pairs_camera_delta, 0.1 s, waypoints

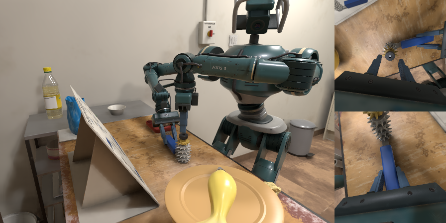R 13 122 885, 21 92 -33, -94 11 -31, 34. L 56 48 728, 0 95 32, 16 -31 94, 46. Base. Camera 414, 0 -95 -32

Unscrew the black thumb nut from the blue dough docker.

R: position x=+0 y=-1 z=+0 grip=-34 | L: position x=+0 y=+23 z=+6 rotation rx=+0.0 ry=+1.9 rz=+0.6 | base forward=+0 left=+0 turn_left=+0.0
